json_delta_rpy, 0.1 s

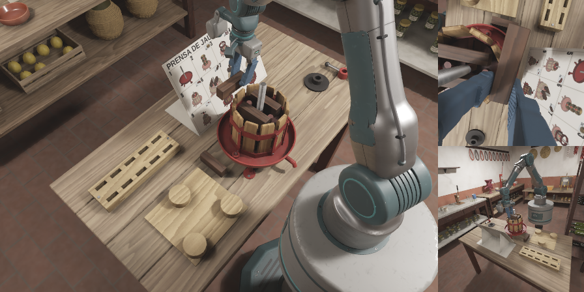R 527 -194 286, 2 11 -99, 99 -15 1, 27. Base. Camera 98 430 1029, 35 -43 -83, -79 -62 -1

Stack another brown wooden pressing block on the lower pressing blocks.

{"arm": {"position": {"x": -9.6, "y": -8.7, "z": -2.6}, "rotation": {"roll": -0.4, "pitch": 0.2, "yaw": 0.9}, "grip": 0.00}}
